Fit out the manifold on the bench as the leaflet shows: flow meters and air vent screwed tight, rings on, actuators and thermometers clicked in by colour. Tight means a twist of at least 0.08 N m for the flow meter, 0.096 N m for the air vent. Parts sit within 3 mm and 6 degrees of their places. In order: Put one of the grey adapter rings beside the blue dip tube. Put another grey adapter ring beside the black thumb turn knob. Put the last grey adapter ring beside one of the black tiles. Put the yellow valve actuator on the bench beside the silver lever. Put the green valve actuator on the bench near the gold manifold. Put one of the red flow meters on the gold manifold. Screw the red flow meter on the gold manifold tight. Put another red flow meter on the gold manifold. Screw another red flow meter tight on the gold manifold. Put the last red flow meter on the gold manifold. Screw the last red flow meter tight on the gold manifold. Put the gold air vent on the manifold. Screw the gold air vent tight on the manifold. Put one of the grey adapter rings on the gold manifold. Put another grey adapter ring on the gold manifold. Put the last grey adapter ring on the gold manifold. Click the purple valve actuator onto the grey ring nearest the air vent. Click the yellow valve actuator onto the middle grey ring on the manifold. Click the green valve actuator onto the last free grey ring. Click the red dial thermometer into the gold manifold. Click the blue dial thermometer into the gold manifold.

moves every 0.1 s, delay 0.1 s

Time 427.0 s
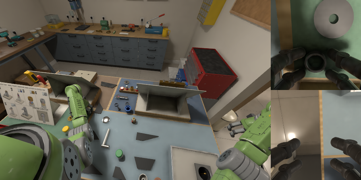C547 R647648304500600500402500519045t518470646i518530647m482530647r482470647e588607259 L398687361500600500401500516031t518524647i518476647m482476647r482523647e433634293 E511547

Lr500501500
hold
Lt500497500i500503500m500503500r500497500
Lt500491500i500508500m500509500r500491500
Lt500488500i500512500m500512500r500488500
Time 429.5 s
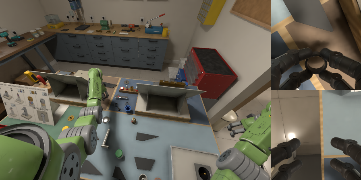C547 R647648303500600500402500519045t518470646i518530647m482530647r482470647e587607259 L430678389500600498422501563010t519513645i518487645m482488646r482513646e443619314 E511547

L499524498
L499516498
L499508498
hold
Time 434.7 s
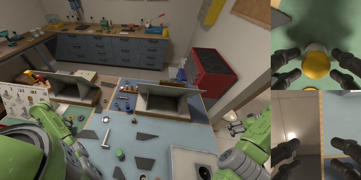C547 R647647304500600500402500519045t518470646i518530647m482530647r482470647e588606259 L376679321500600500406500465045t518530647i518470647m482470647r482531647e431636271 E511547

hold
Lt500496500i500503500m500503500r500497500
Lt500494500i500509500m500509500r500492500
Li500511500m500511500r500489500
Lt500494500i500505500m500505500r500495500
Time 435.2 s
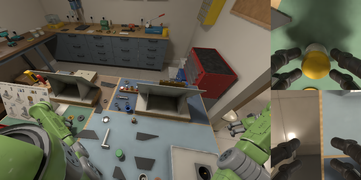C547 R647647304500600500402500519045t518470646i518530647m482530647r482470647e588606259 L376679320500600500407500465036t518526647i518474647m482474647r482527647e432636271 E511547

Lt500494500i500505500m500505500r500495500
Lt500495498i500506498m500506498r500494498
Lt500487494i500521492m500520492r500480492
Lt500483493i500526489m500525489r500476490
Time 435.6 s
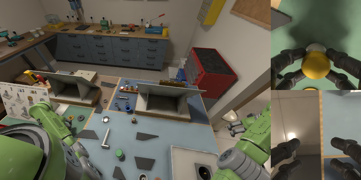C547 R647647304500600500402500519045t518470646i518530647m482530647r482470647e588606260 L376679320500600500406500465027t518521647i518479647m482480646r482521646e432636271 E511547

L500497500t500485495i500522491m500521492r500479492
L500485499t500485494i500523490m500521491r500478491
L500471500
L504459503i500523490
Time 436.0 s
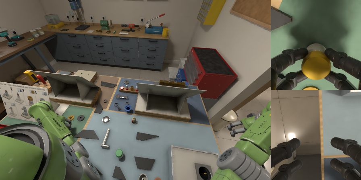C547 R647647304500600500402500519045t518470646i518530647m482530647r482470647e588606259 L376675320500600500406500465023t519520646i518481646m482482645r482519645e431634271 E511547

L510453509500498500500t499483493i500526489m500523490r500476490
L521461517500493500500t499481492i500528487m500526488r500474488
L530475526500487499500i500529486r500473488
L537489532500484499500
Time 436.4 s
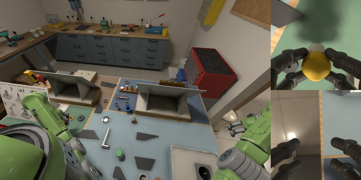C547 R647647304500600500402500519045t518470646i518530647m482530647r482470647e588606260 L382659326499600501409500458022t519519646i518481646m482483645r482519645e432624275 E511547

L540496535500484499500i500528487r500474488
L541500536500484500500
L540501536500484500500t499482493i500527488m500524489r500475489
L539501537500484499500
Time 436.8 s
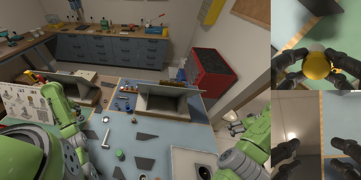C547 R647647304500600500402500519045t518470646i518530647m482530647r482470647e588606259 L398658341499600500421499438022t519519646i518481646m482483645r482519645e437624281 E511547

L539500538501484499500
L537500540501484499500t499483493i500526488m500523490r500476490
L535499542501484500500
L533499543501484500500t499484493i501525489m501522490r501477490
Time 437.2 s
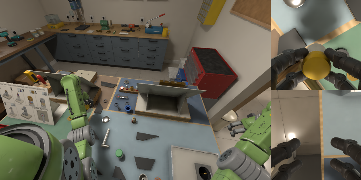C547 R647647304500600500402500519045t518470646i518530647m482530647r482470647e588606259 L413659357500600499437499422022t519519646i518481646m482483645r482519645e440623292 E511547

L531498544501484500500
L529498545501484499500
L527497546502484500500
L526497547502484500500
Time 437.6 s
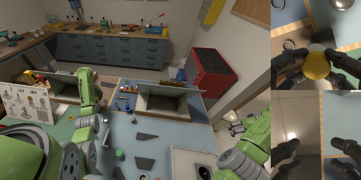C547 R647647304500600500402500519045t518470646i518530647m482530647r482470647e588606259 L425659373500600499454499411022t519519646i518481646m482483645r482519645e442622304 E511547

L526497547502484500500
L525501545502484500500
L523509541502485500500
L516526528502490499500
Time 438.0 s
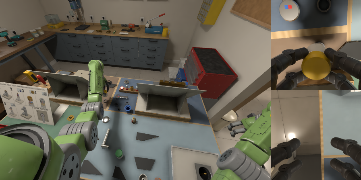C547 R647647303500600500402500519045t518470646i518530647m482530647r482470647e588606259 L437659395499600499479498402022t519519645i518481646m482483645r482519645e447609322 E511547

L508539515502496499500i501526488m501523490r501476490
L502540504
L499531501
L498522499e499489504
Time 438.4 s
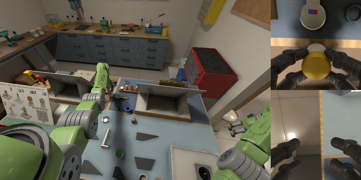C547 R647647303500600500402500519045t518470646i518530647m482530647r482470647e587606259 L440674401500600499485499401022t519519645i518482646m482483645r482519645e447605325 E511547

L498514499e499488504
L498506499i501525488m501523490r501476490e499494503
hold
Li501525488m501523490r501476489
